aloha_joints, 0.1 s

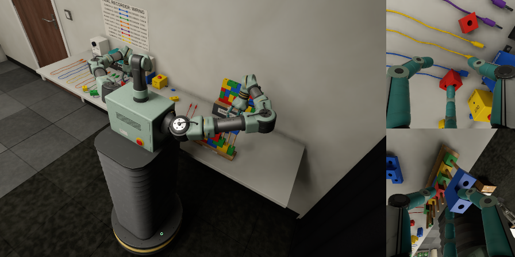R joints 118 61 -109 104 -111 128 -1, 397 -355 259, -25 2 -97, -97 3 25, 42, tips 0 -37 147, 22 10 148, -22 11 149. L joints 77 65 -77 68 -133 103 20, 516 579 109, 7 9 -99, 64 76 12, 69, tips 0 42 146, 37 -21 147, -37 -21 146. Torso joints 409. Base. Camera -575 -573 1069, 65 32 -69, 52 -85 10
[1.349, 1.142, -1.343, 1.187, -2.320, 1.794, 0.350, 0.48, 0.000, 0.042, 0.146, 0.037, -0.021, 0.147, -0.037, -0.021, 0.146, 2.062, 1.057, -1.908, 1.816, -1.936, 2.237, -0.024, 0.29, 0.000, -0.037, 0.147, 0.022, 0.010, 0.148, -0.022, 0.011, 0.149, 0.409, 0.000, 0.000, 0.000]

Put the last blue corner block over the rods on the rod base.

[1.283, 1.076, -1.302, 0.840, -2.255, 1.561, 0.100, 0.48, 0.000, 0.042, 0.146, 0.037, -0.022, 0.147, -0.037, -0.021, 0.146, 2.077, 1.068, -1.924, 1.826, -1.948, 2.247, -0.071, 0.19, 0.000, -0.037, 0.146, 0.000, 0.008, 0.140, 0.000, 0.008, 0.140, 0.409, 0.000, 0.000, 0.000]
